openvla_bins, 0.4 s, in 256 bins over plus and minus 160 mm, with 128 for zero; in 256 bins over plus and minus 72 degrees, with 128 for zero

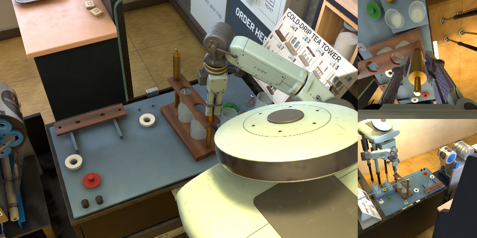R 100 -43 1211, -2 67 74, 16 73 -66, 33. Base. Camera 1111, 0 -67 -74

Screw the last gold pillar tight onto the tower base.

128 128 128 129 68 61 71 128 128 128
